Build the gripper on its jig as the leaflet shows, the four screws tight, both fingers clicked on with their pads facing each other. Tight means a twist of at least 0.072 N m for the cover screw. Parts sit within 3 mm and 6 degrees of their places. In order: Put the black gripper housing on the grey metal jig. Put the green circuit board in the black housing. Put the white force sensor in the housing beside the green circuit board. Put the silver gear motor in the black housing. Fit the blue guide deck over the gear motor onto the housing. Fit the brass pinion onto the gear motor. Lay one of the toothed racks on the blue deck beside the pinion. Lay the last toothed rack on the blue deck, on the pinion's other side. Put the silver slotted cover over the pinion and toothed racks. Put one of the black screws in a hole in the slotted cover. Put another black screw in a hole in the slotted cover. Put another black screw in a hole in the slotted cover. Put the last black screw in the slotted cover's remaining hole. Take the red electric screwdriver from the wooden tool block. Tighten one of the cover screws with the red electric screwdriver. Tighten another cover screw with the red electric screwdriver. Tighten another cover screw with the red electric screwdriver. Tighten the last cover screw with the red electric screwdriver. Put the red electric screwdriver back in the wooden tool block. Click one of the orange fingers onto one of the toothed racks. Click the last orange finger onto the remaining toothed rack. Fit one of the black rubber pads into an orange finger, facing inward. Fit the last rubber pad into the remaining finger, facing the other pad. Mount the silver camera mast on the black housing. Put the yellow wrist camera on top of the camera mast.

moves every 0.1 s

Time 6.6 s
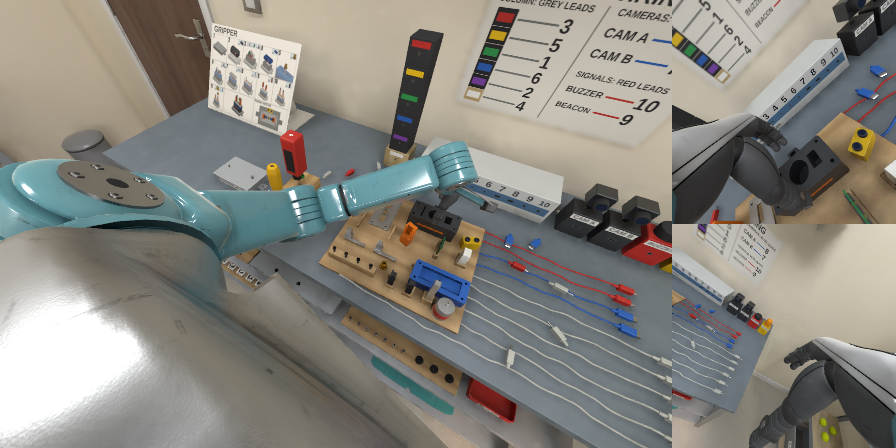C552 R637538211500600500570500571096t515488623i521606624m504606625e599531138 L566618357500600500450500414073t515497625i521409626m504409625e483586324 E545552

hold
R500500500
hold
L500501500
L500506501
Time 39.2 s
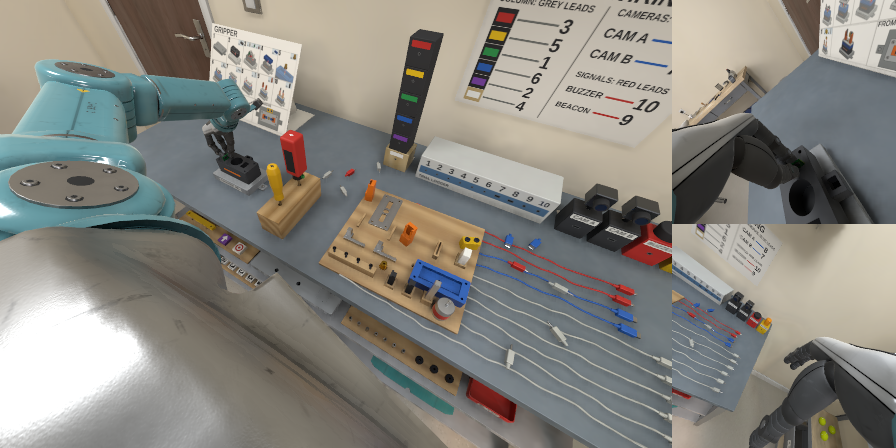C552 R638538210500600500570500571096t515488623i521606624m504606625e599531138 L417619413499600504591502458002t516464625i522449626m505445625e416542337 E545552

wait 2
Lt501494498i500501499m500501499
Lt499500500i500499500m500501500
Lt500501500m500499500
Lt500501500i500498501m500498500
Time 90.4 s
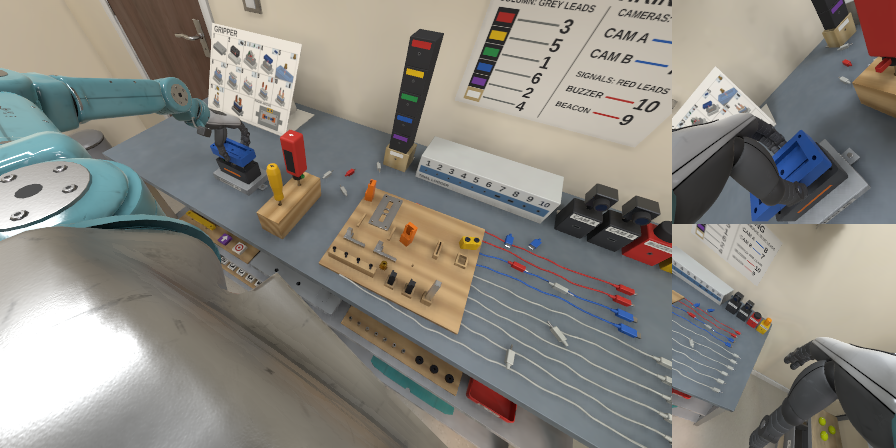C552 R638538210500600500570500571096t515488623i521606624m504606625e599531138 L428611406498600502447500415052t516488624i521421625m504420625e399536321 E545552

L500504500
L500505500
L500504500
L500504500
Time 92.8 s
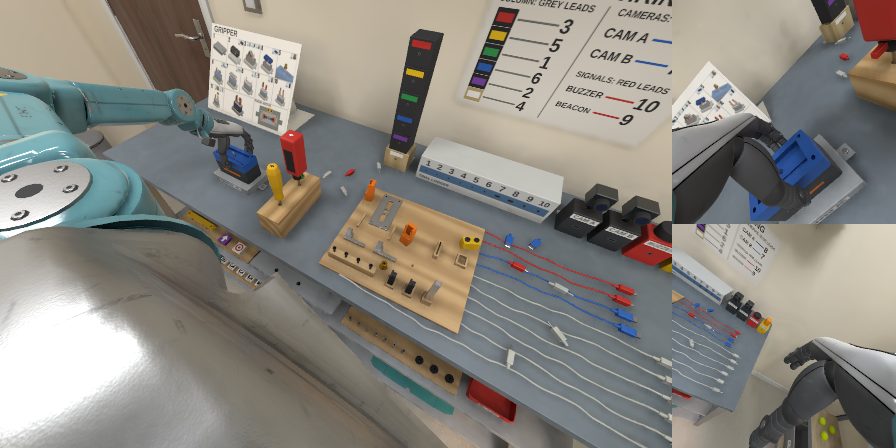C552 R638538210500600500570500571096t515488623i521606624m504606625e599531138 L428617405498600502447500415068t515495624i521412626m504412626e401537323 E545552

L500495500
L500490500t500499500
L500488501
L499489500
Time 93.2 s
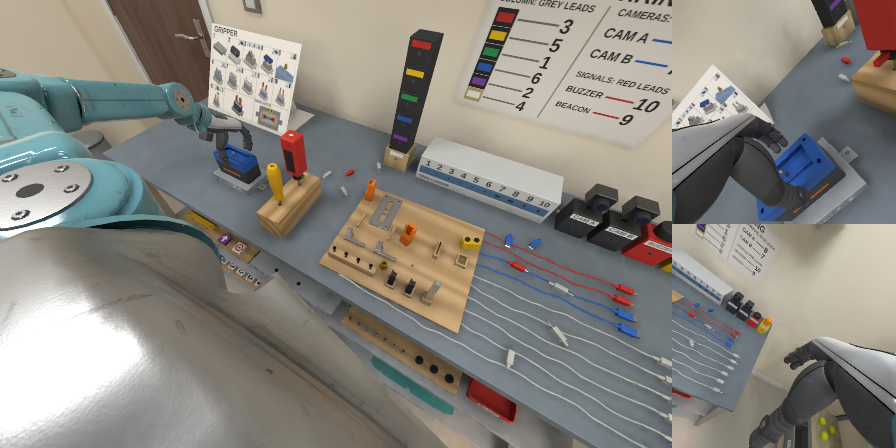C552 R638538210500600500570500571096t515488623i521606624m504606625e599531138 L428613406498600502447500415067t515494624i521412626m504412626e400536322 E545552

L500493500
L501496500
hold
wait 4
Lt500501500m500501499
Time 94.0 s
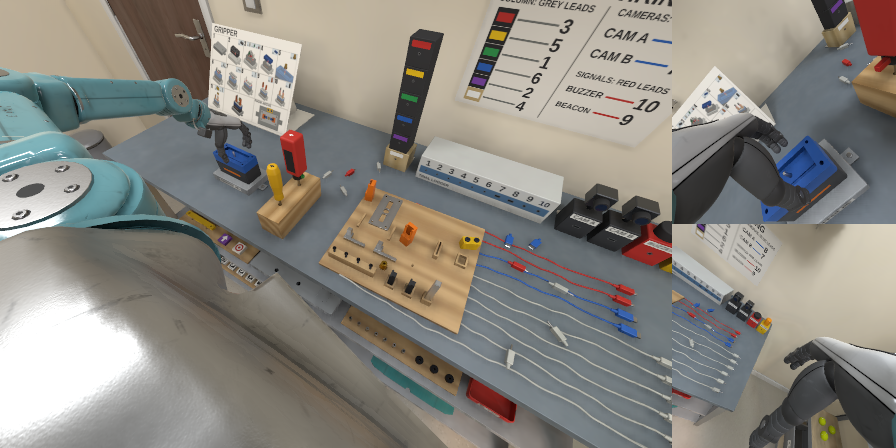C552 R638538210500600500570500571096t515488623i521606624m504606625e599531138 L428612406498600502447500415067t515494624i521412626m504412626e399536321 E545552

Lt500505501i499495501m500512496
Lt500511500i497488500m501534480
Lt500515499i495487499m502540462
Lt500513498i495488497m502530459
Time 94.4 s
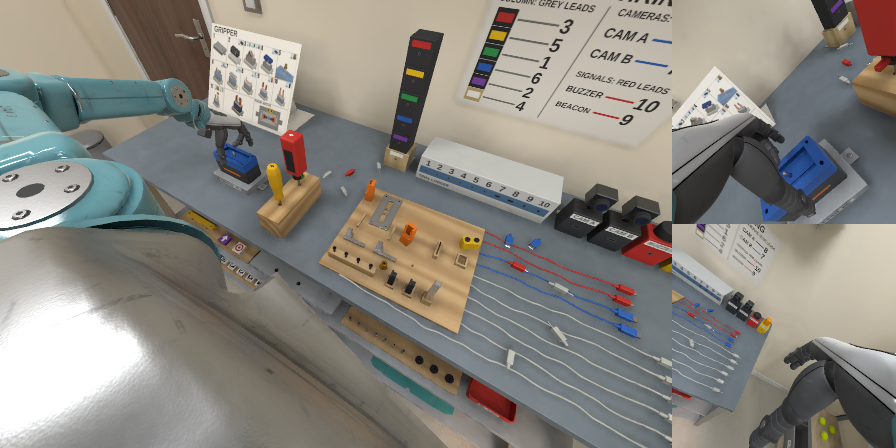C552 R638538210500600500570500571096t515488623i521606624m504606625e599531138 L428612406498600502447500415067t515507624i517399625m505450597e399536321 E545552

Li497494498
hold
Lm500501494
Lm500500495
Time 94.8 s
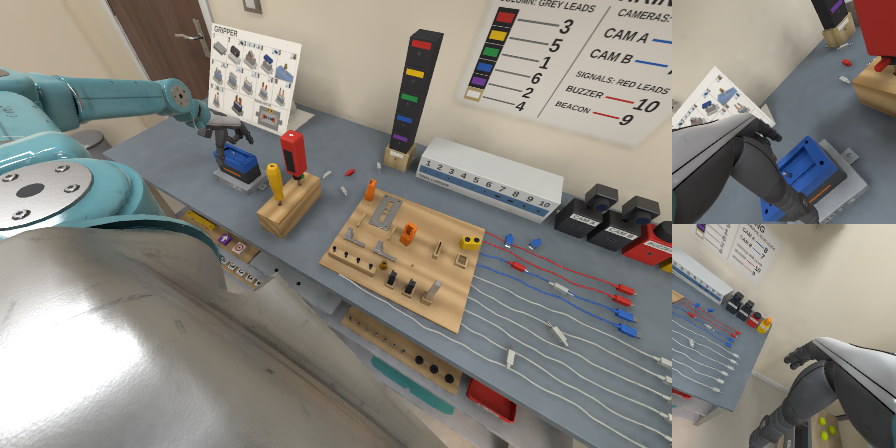C552 R638538210500600500570500571096t515488623i521606624m504606625e599531138 L428612406498600502447500415071t515512623i516395624m506457577e399536321 E545552

hold
hold
L500490499500503500500t500491502i500510502
L501478499500506500500t500485502i500516502
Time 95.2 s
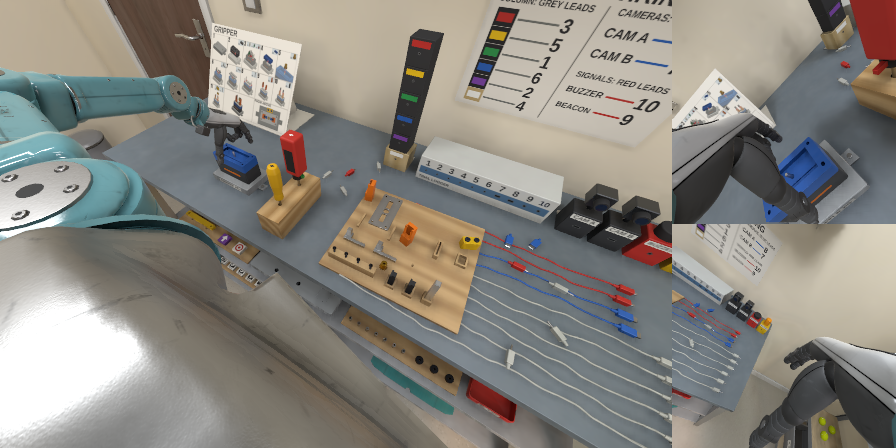C552 R638538210500600500570500571096t515488623i521606624m504606625e599531138 L428609405498600502445500417065t515508624i516400625m506457575e399536321 E545552

L504467497500508500500t500485501i500516501
L507460494500510500500t500489500i500512500
L513456490499512500500t500491500i500511500
L518455486499513500500t500489500i500512500e495501493
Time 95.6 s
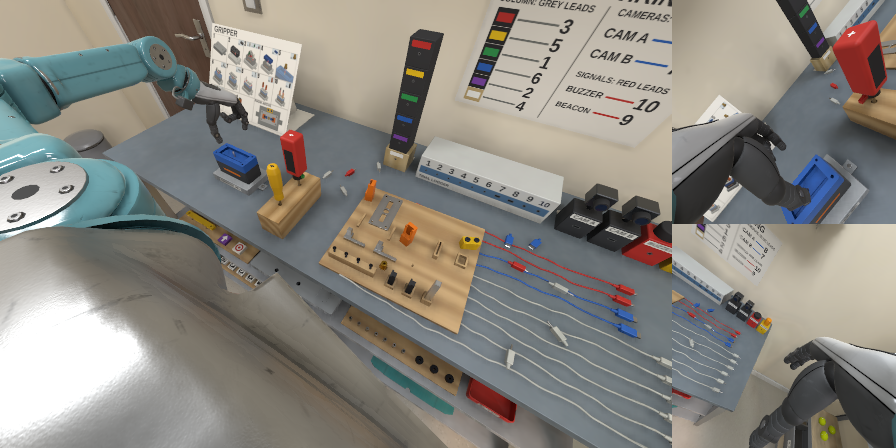C552 R638538210500600500570500571096t515488623i521606624m504606625e599531138 L433592402498600502432500426041t515492625i516417626m506457575e396535318 E545552

L525459480499513500500t500489500i500512500
L530464476500513500500t500491500i500512500
L535471472499513500500t500491500i500505500
L538478469499514499500t500491500i500505500
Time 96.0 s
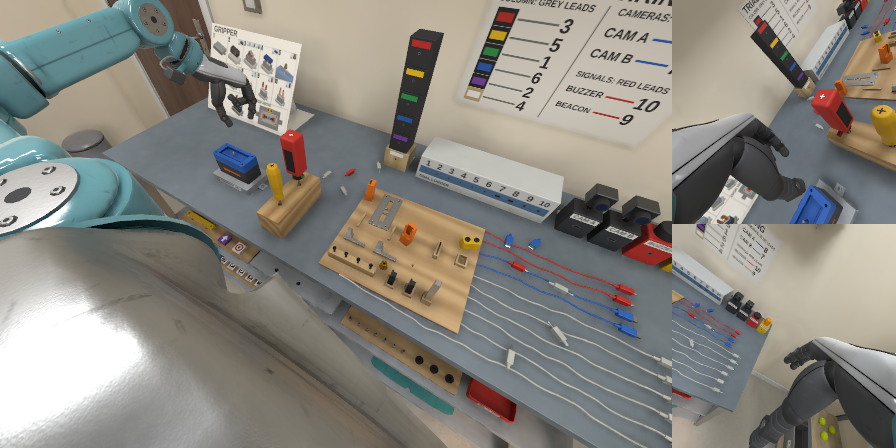C552 R638538210500600500570500571096t515488623i521606624m504606625e599531138 L446578392498600502420500440023t515481625i516429626m506457574e394534315 E545552

L541485468499514499500t500499499i500505499
L542489467499514499500t501492498i501514497m500500498
L542493467499513499500t500499500i500501500m500499500
L542496467499513500500t500491499i500505499m500500499
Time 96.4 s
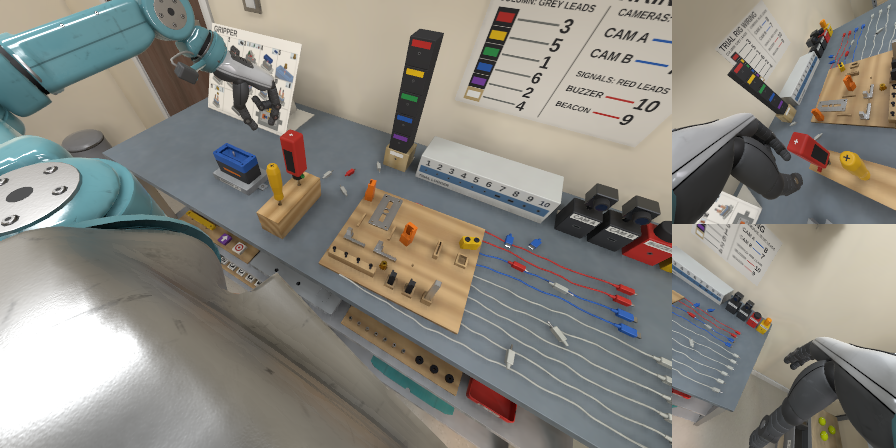C552 R638538210500600500570500571096t515488623i521606624m504606625e599531138 L463573378499600502410500457014t516475624i516436625m506456574e395534315 E545552

L542499466499513500500t500501500i499494501m500500501e506504510
L542501466499514499500t499500500e508503511
L542502466499514499500e510500514
L542504466499513500500t500501501
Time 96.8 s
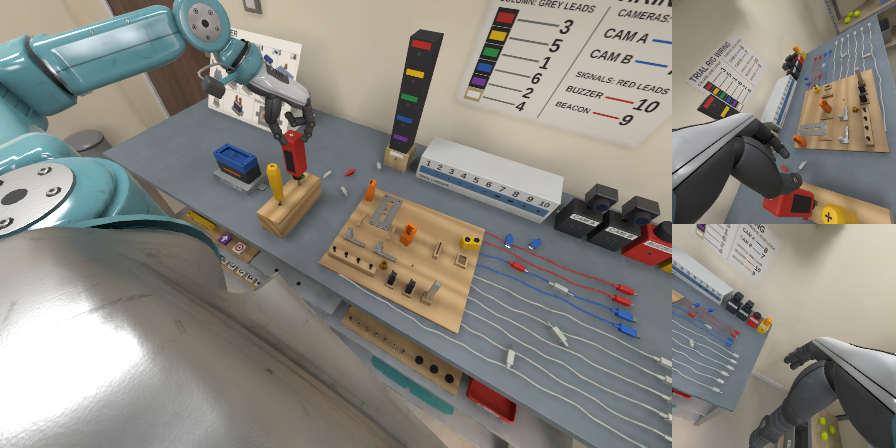C552 R638538210500600500570500571096t515488623i521606624m504606625e599531138 L481574363499600502403500476015t515475624i515433625m506457574e398534320 E545552

L543504467499513499500
L542507467499514499500
L541511467499514500500
L540514467500513500500
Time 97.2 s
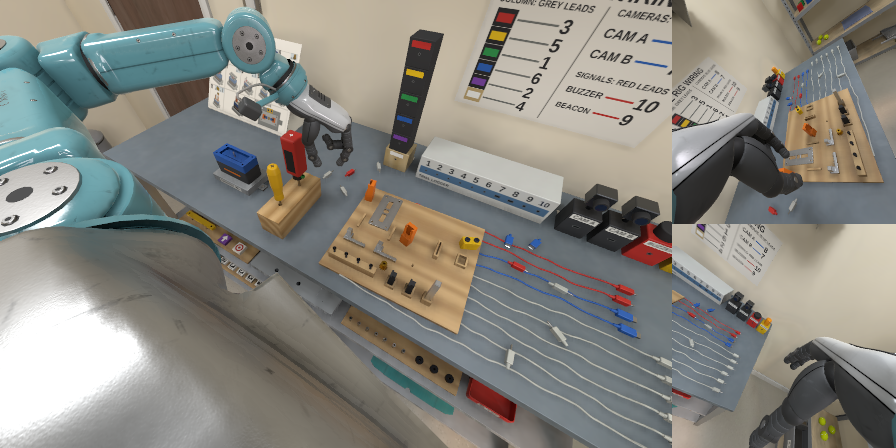C552 R638538210500600500570500571096t515488623i521606624m504606625e599531138 L497577351499600501400500494016t515475625i515432625m506457574e406534328 E545552

L540517468500513499500
L539520469499513499500
L537525471499513500500
L534530473500514500500
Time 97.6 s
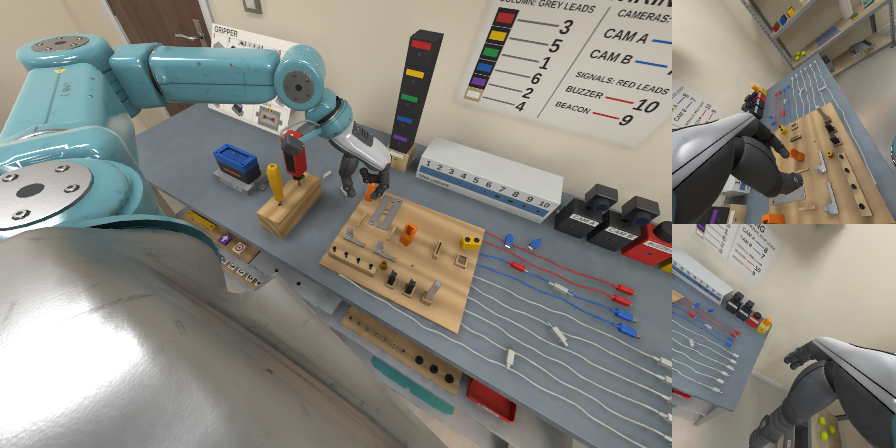C552 R638538210500600500570500571096t515488623i521606624m504606625e599531138 L515587336499600501401499515016t515475625i515432625m506457574e419536339 E545552

L530536475500514499500
L527540478500513499500e533510515
L522543483500513500500e531512512
L517544487500512500500
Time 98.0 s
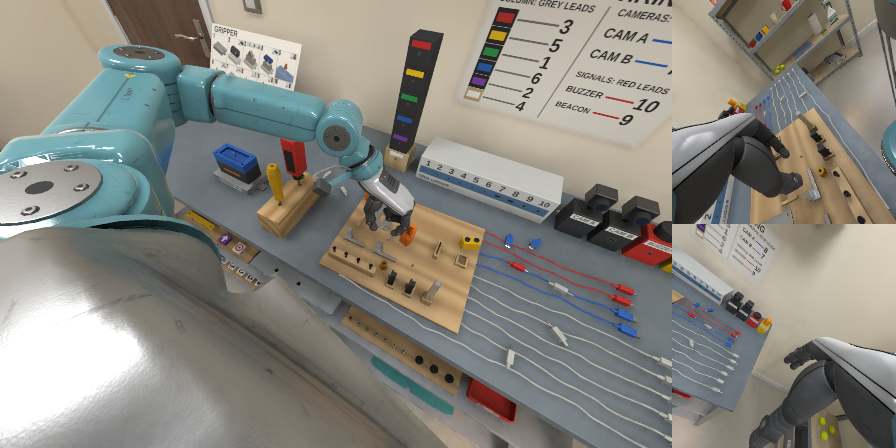C552 R638538210500600500570500571096t515488623i521606624m504606625e599531138 L526604328499600500406499535016t515475625i515432625m506457574e433541345 E545552

L511542490499511499500
L507538494500510499500
L504531497500508500500
L502525498500506500500
